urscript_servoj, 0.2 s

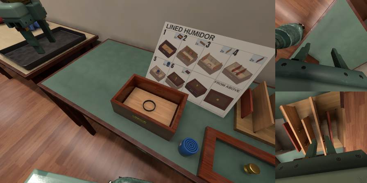R joints 85 73 -64 79 -141 125 -19, 484 -538 141, 0 0 -100, -35 -94 0, 26. L joints 119 63 -86 92 157 -143 8, 484 388 271, 0 0 -100, 99 17 0, 66. Torso joints 278. Base. Camera 166 13 468, 63 11 -77, 17 -99 0
servoj([1.4895, 1.2721, -1.1232, 1.3825, -2.4551, 2.1880, -0.3336]) # right
rq_move(195) # right
servoj([2.0778, 1.0959, -1.5011, 1.6141, 2.7335, -2.4946, 0.1376]) # left
rq_move(102) # left
set_torso([0.278])
set_base([0.000, 0.000, 0.0000])

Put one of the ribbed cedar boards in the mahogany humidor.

servoj([1.4702, 1.2734, -1.1166, 1.3891, -2.4439, 2.1684, -0.3171]) # right
set_base([0.000, 0.000, 0.0001])
